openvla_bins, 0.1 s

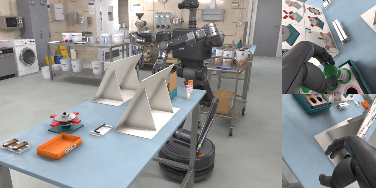R 3 -206 1958, 1 96 30, -3 30 -95, 45, tips 15 17 124, 24 78 125, 6 77 125, -10 40 66, -22 39 60. L 101 -87 1587, 1 95 30, 38 -28 88, 23, tips 14 -27 124, 24 -64 125, 6 -65 125, -10 -43 56, -22 -42 51. Base. Camera 1380, -1 -95 -30

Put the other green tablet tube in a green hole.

128 128 128 128 128 128 121 128 128 128 128 128 128 128 128 128 128 128 128 128 128 128 128 130 129 128 128 128 22 128 128 128 128 128 128 128 128 128 128 128 128 128 128 128 128 128 128
